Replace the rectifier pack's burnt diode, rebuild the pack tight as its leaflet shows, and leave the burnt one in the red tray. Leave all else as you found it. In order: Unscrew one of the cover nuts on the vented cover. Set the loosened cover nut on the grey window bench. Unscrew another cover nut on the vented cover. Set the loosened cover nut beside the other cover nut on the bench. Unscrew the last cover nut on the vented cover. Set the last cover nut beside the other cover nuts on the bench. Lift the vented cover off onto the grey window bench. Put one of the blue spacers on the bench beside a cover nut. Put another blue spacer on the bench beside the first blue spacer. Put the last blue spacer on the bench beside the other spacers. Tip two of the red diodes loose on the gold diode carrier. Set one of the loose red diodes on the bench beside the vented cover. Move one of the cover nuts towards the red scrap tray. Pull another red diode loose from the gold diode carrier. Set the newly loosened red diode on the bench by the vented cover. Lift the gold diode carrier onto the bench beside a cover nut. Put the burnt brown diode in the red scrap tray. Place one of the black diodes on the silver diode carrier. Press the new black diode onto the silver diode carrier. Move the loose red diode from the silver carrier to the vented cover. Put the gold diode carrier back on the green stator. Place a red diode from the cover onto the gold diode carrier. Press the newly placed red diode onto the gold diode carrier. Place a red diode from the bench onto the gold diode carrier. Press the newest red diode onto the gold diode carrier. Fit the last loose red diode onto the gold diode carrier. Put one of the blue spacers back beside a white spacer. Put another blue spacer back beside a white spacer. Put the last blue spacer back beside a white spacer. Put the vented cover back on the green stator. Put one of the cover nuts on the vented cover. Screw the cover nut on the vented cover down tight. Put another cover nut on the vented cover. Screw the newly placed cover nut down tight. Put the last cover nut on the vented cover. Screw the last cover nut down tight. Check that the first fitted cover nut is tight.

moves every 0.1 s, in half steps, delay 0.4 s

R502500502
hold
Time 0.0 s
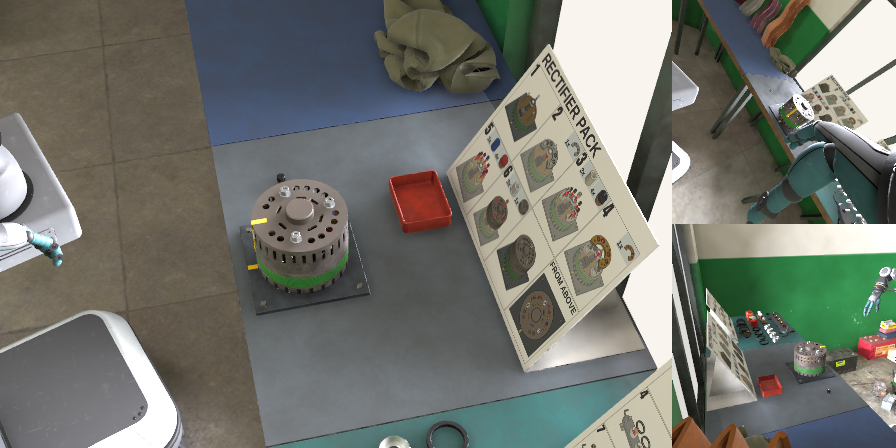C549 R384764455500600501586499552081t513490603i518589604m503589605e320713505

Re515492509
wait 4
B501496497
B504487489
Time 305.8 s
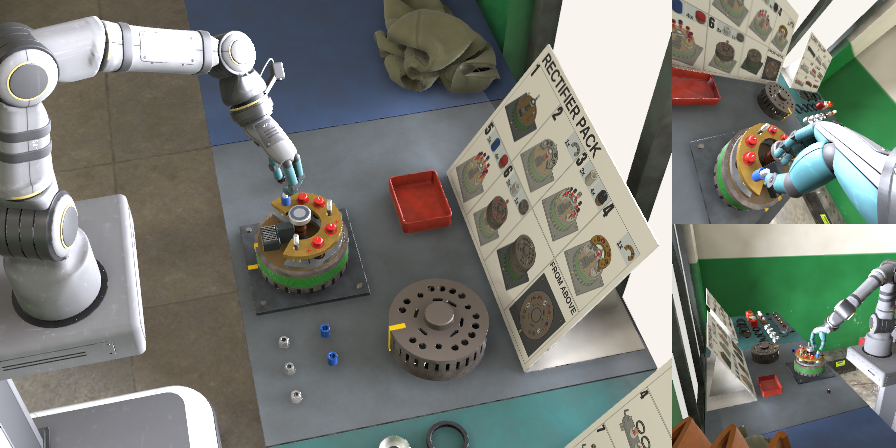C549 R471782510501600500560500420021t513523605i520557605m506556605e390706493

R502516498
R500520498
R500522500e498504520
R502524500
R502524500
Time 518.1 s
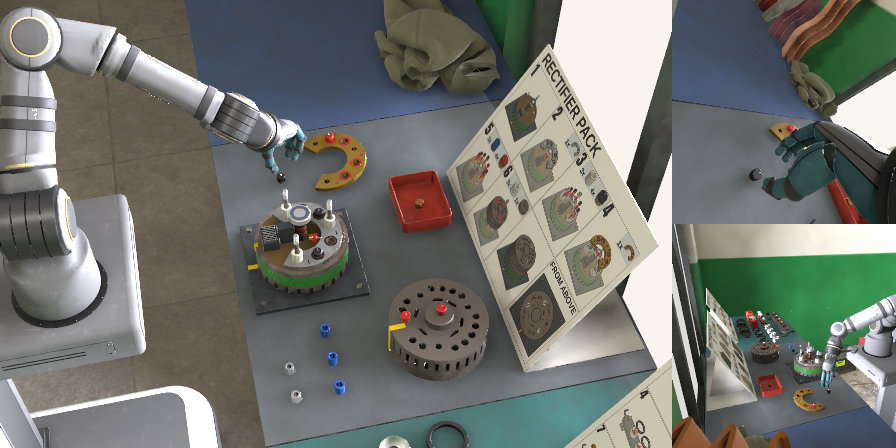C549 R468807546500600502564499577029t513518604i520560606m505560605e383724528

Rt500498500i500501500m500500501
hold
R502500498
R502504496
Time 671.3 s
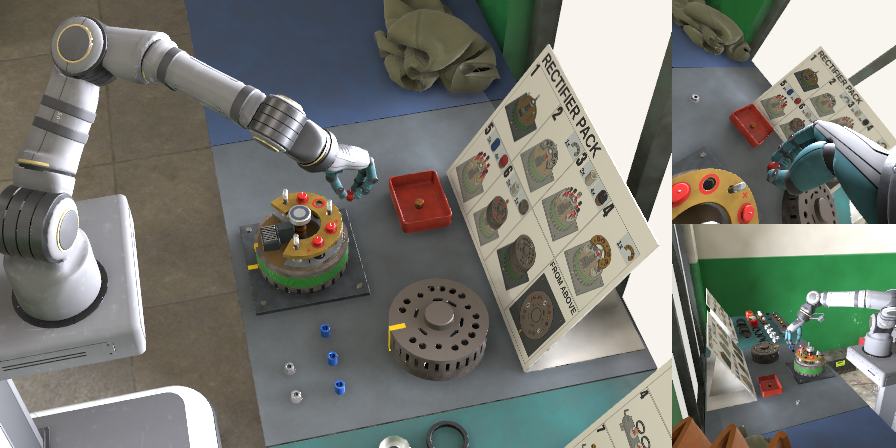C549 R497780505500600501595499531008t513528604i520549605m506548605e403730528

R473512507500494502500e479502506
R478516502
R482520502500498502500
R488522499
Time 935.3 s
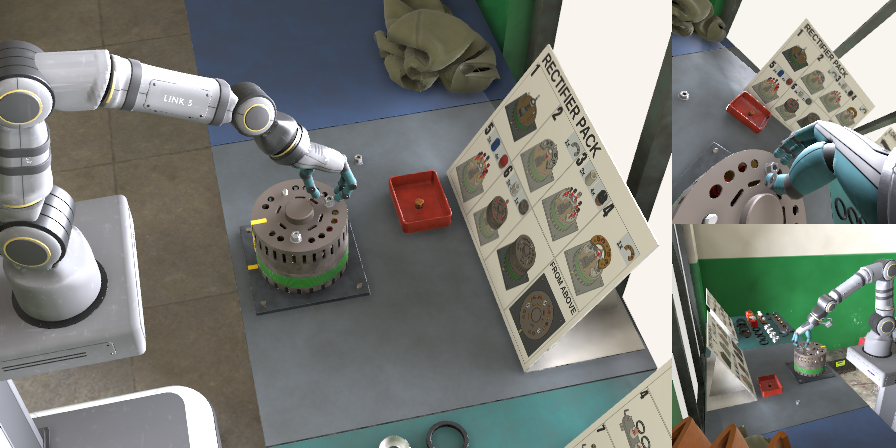C549 R488783505499600500599501513021t513523604i520556605m506557605e392705482

R504498500504384500500
R504498502504378500500
R502500500502376500500e596544458
R502502500500376500500
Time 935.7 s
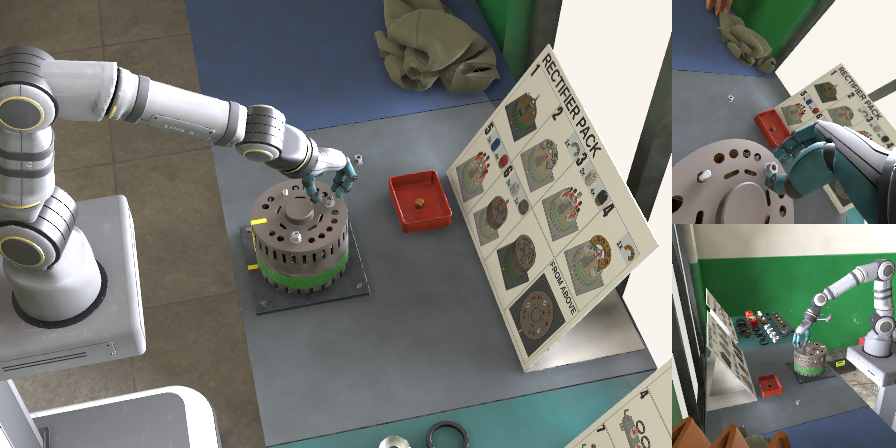C549 R488783505499600500584501554021t513523604i520556605m506557605e396706480

R502500498500376500500
R502500498500378500500
R502502500500378502500
R502502500500378502500
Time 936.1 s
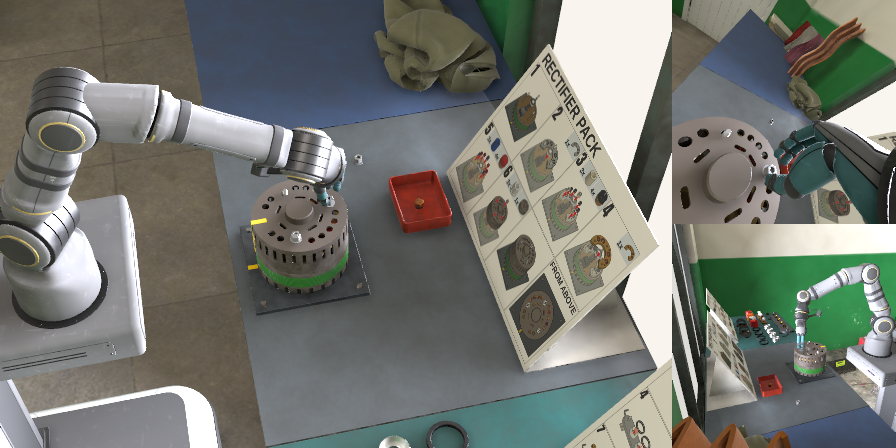C549 R488782506499600501525500597021t513523604i520556605m506557605e410711474

R500504500498390502500
R500506500498416500500
R500510500498446500500
R500512500498466500500
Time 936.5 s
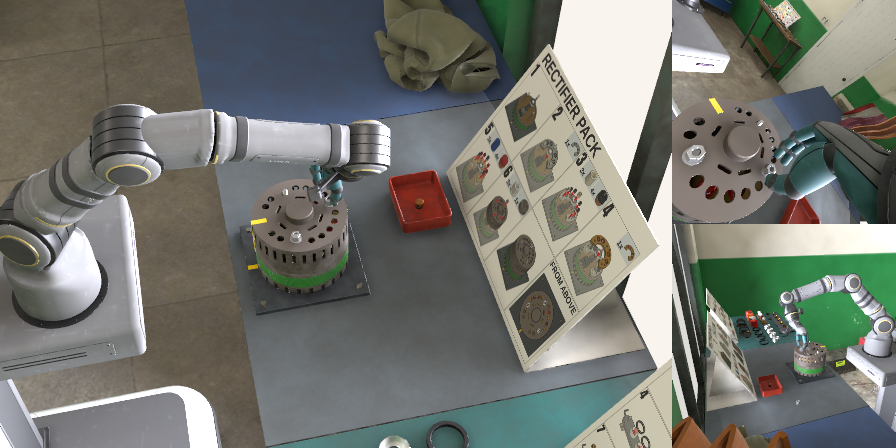C549 R488782506499600500449499586021t513523604i520556605m506557605e428724472

R500514500500480500500
R498512500
R500510500
hold
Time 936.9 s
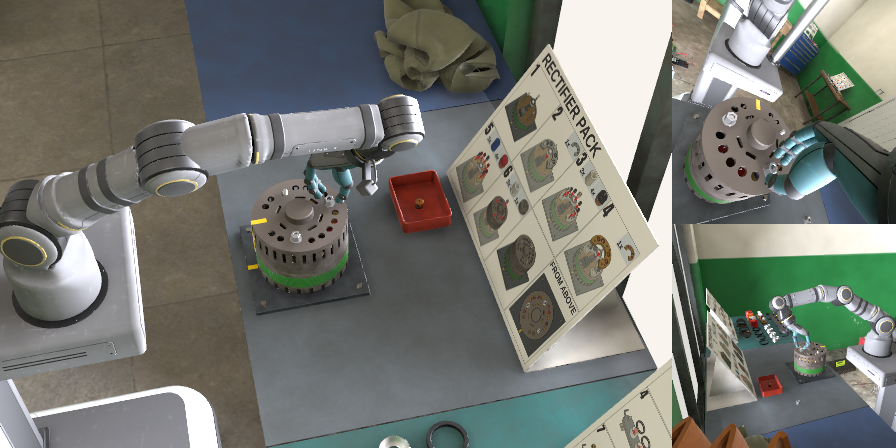C549 R488783506499600500410499544021t513523604i520556605m506557605e438735478

hold
hold
R498498498
R498496496t500502500i500497500m500497500
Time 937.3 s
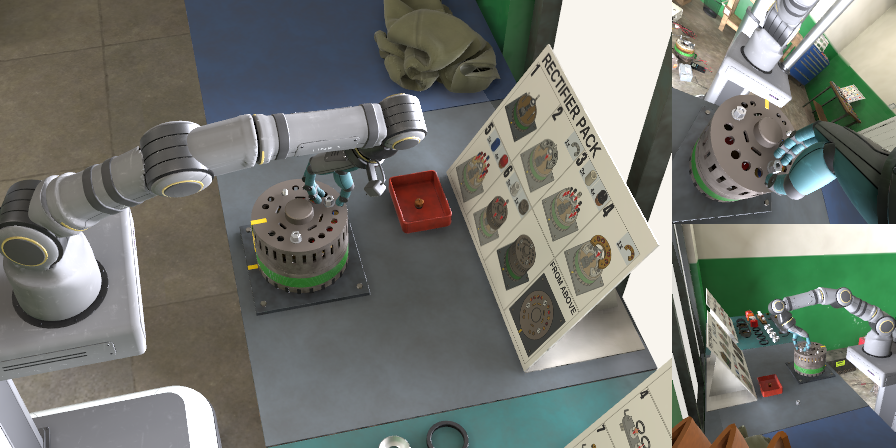C549 R488786506499600500407499536021t513523604i520556605m506557605e438737479

Rt500504500i500495500m500495500
Ri500495500m500495500
Rt500503501i500494500m500495500
Rt500503501m500496500
Rt500504500
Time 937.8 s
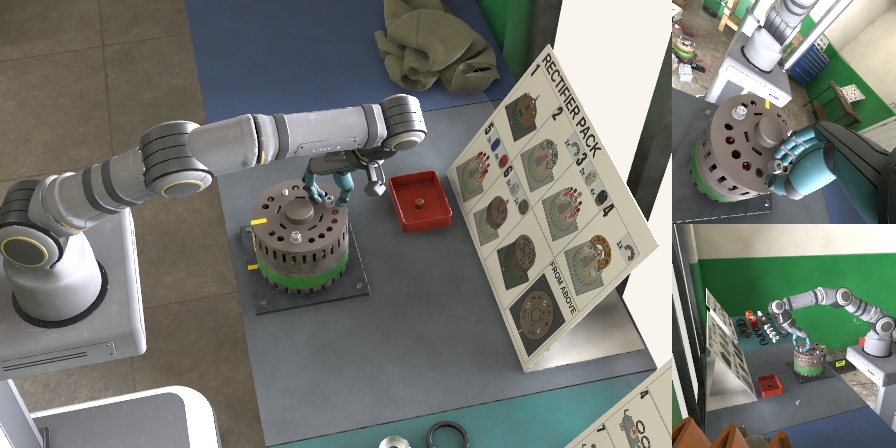C549 R487786506499600499407499536020t513523604i520556605m506556605e438736479

Rt500504499i499498499m500498499
Rt501511496i499494498m499495498
Rt502515494i498492497m499493496
hold
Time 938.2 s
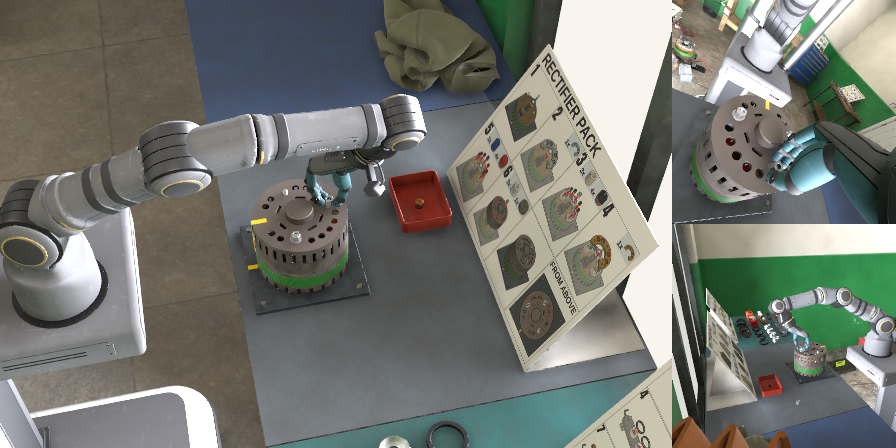C549 R487786505499600500407499536011t513527605i520550606m506550606e438736479

R500498500t502515494i498492497m500492496
Rt502516493i498491496
hold
hold
R500498500500512500500
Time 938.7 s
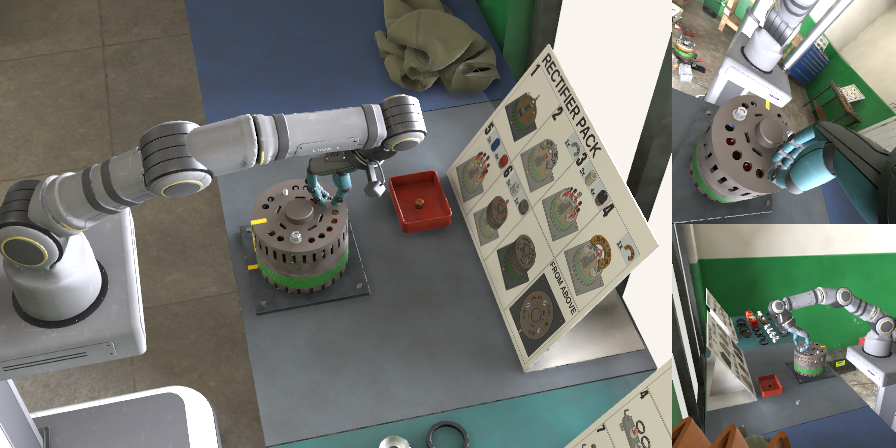C549 R487786505499600499407499536007t513530604i520549605m505549605e438736479

R500496500500526500500
R500496498500546500500
R500498498500558500500
R500496498500566500500
R500496498500570500500
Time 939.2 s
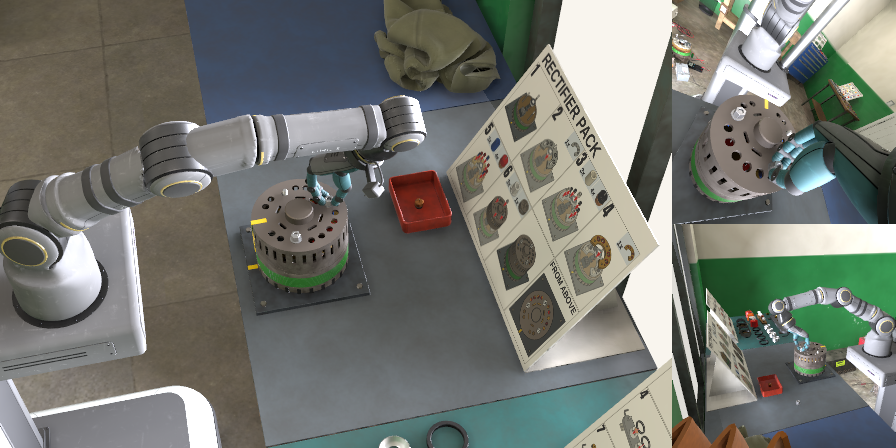C549 R487786506499600500408499540007t513529603i519549605m506549605e438736479

R500496498500570500500
R500498498500570500500
R500498498500568500500
R500496498498568500500
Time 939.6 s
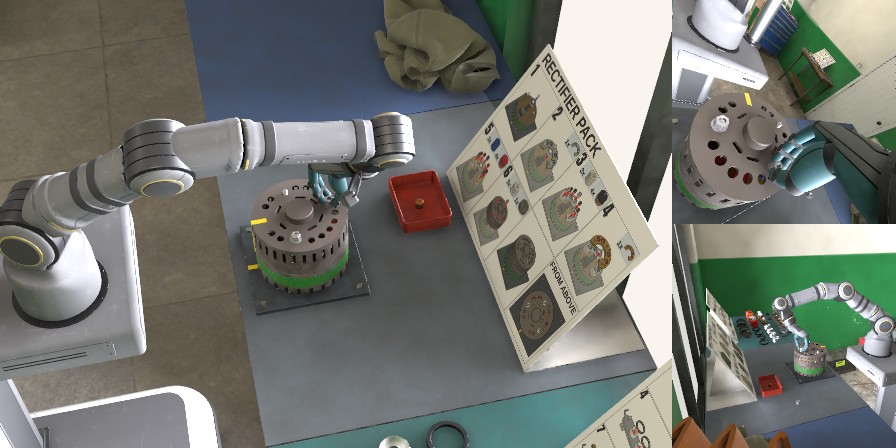C549 R488786506498600500429499570007t512530603i519549605m506549605e434731474

R500496498498568500500t503516494m499491495
R500496498500570500500
R500496498500570500500
R500496498500570500500
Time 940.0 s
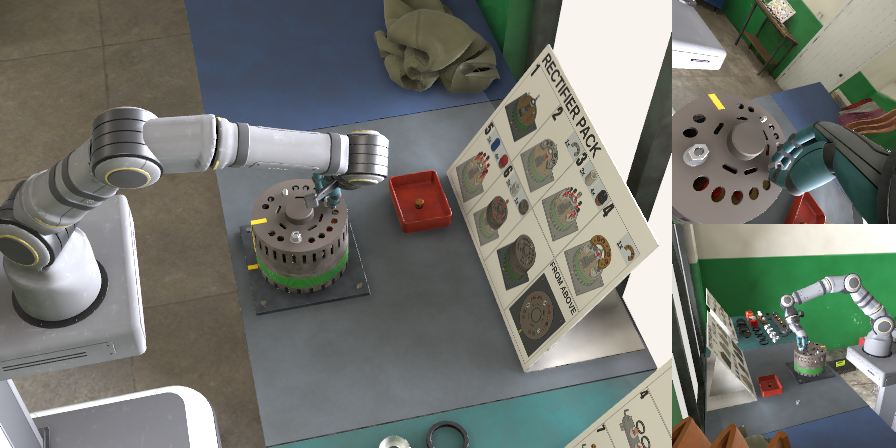C549 R488786506498600501467499594007t512529603i519549605m506549605e426722470

R500498498500568500500
R500498498500568500500
R500496498498568500500
R500496498498568500500
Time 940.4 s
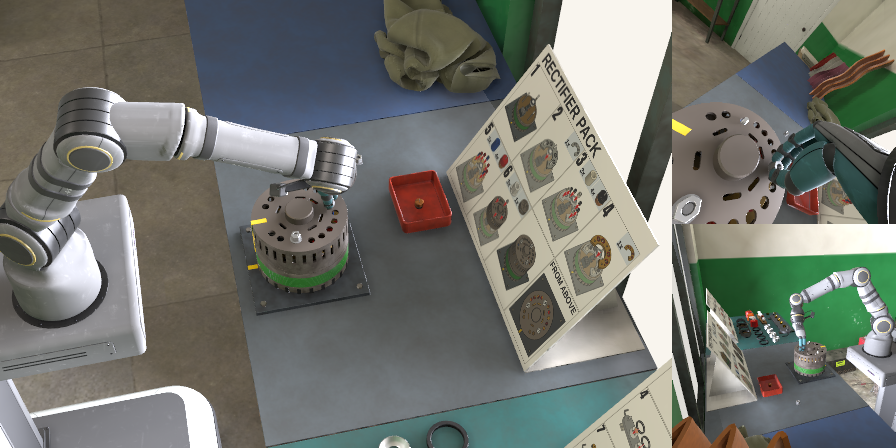C549 R488786506498600501511499599007t512530603i519549605m505549605e416715471

R500496498500568500500
R500496498500568500500
R500496498500568500500
R500498500498568500500
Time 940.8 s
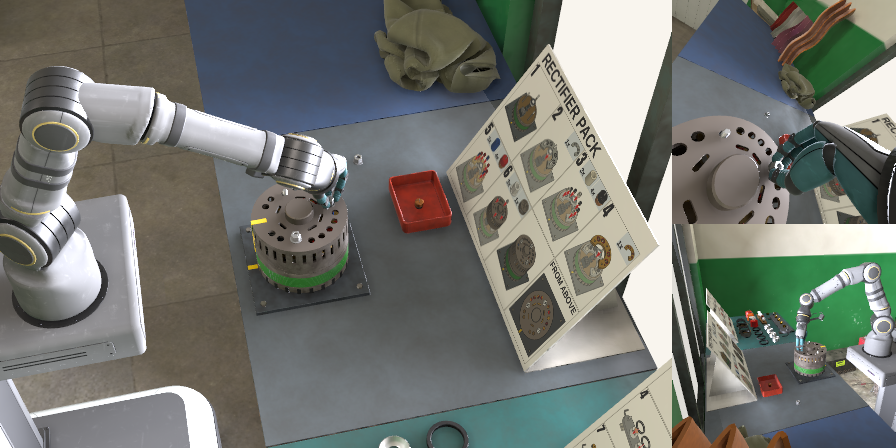C549 R489786506499600501553500585007t512530603i519549605m505549605e406709475

R498498498498568500500
R498498500498568500500
R498498500500568500500
R498498500500568500500t502514495m499490495
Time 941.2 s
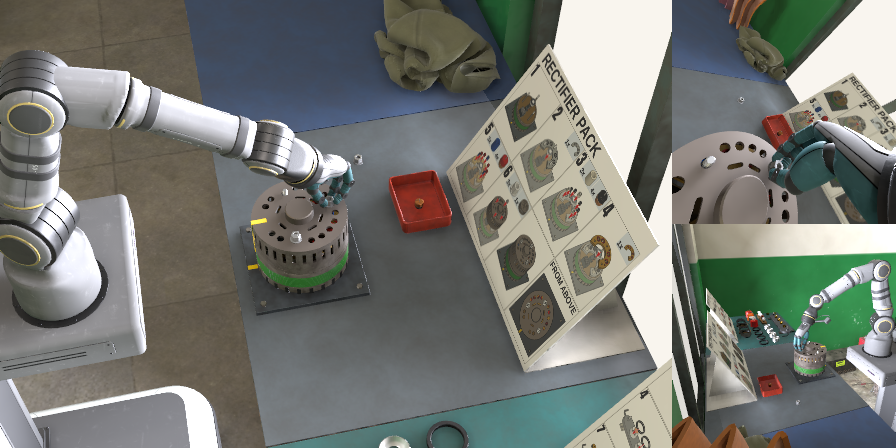C549 R489786505499600502587500550007t512530603i519549605m505549605e397706480

R498498500500570500500
R500498500498570500500
R500498498498570500500
R502498498498570500500t501514495i499489496m501489495
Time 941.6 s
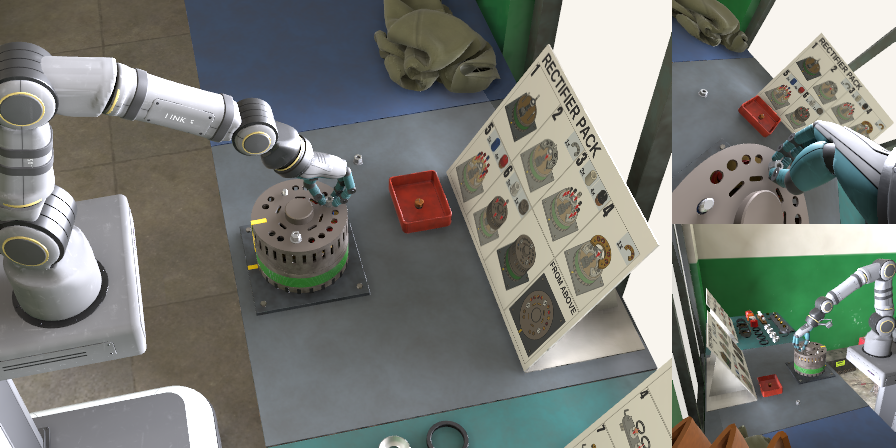C549 R489786505500600502599500514007t512530603i519549605m505550605e394705482

R500498498498570500500
R500498500498570500500
R500498500498570500500
R500498500498568500500t501516494i497491497m499488494
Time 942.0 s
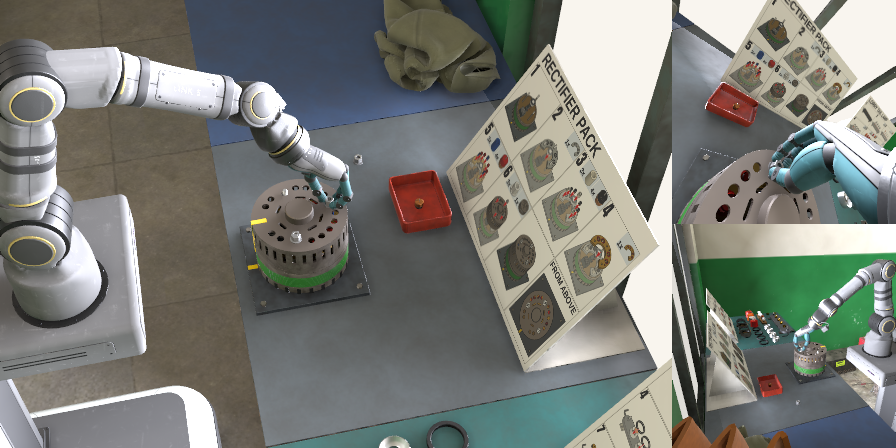C549 R489786505501600502593500464006t513531603i520548605m504549605e396706484

R500498500498568502500
R500498500500568502500
R500498500500570500500t502515495m499490496
R500498500500570500500t502514495m499491496
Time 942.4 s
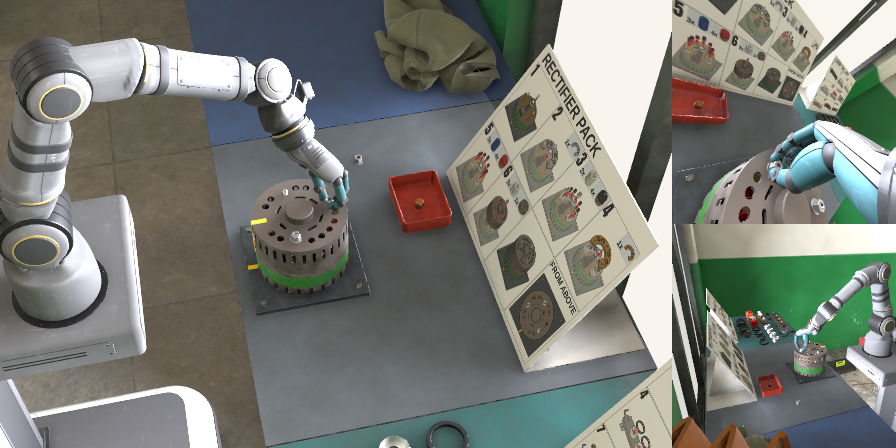C549 R488786504501600501569500427006t512530604i521547605m506549605e404708488

R500498500500568500500t502513496i498492497
R500498500500568500500t502510496i498493497m499493496
R500498500500568500500t501509497i498494498m500494497
R500498500500568500500t501507497i498495498
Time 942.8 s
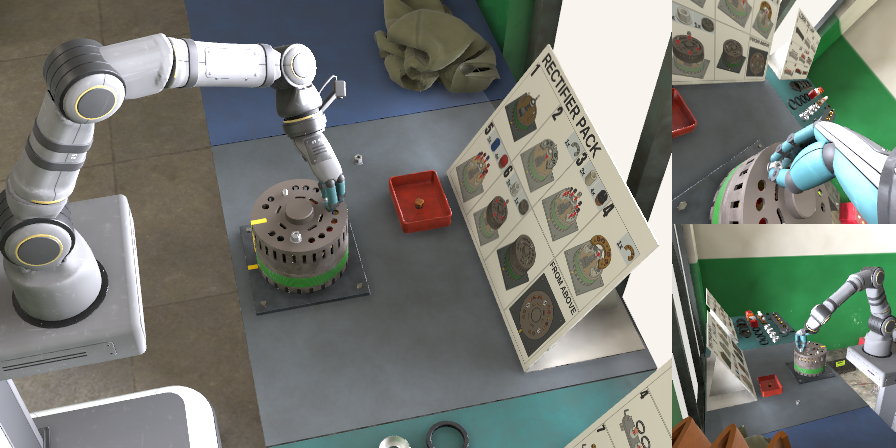C549 R488786504501600500530500405005t512530604i521547605m505548605e413713492

R500498500500568500500t501508498
R500498500500568500500
R500498500500568500500t502512497i498492497m499493497
R500498500500566500500t502512496
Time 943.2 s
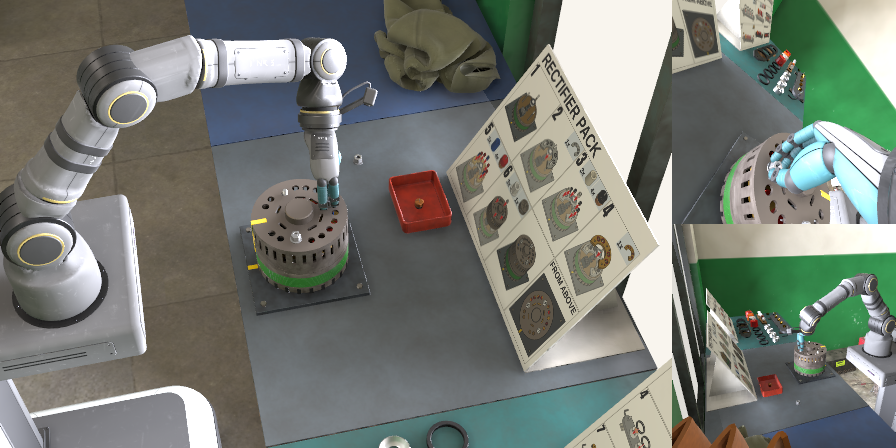C549 R488786504501600499487500401006t512530604i520548605m505548605e421720496

R500498500500556500500t501510496
R500498498500542500500t501507498i499494498m500495498
R500498498500524500500t500504498i499495498m500497498
Rt500503499i499496499
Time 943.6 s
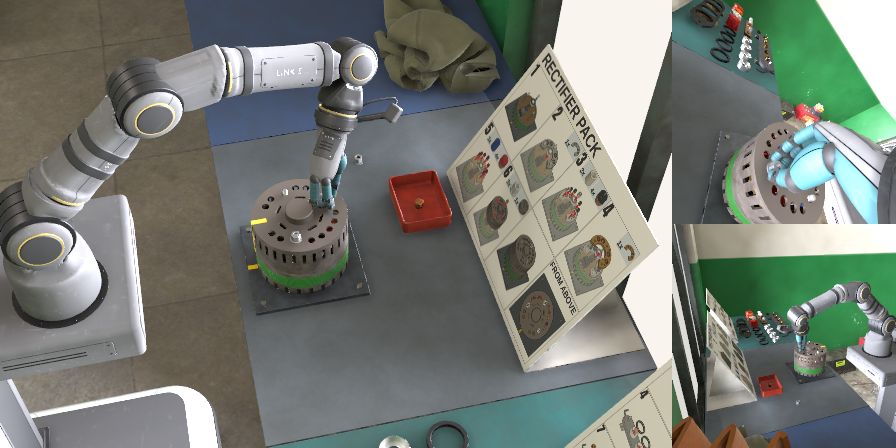C549 R487786505501600499446499416005t513530604i520548605m505547605e429728498

Rt500504499m500498499
Rt500506499i498495499m500497499
Rt500509497i498494497m500496498
Rt500507498i499496498m500497498
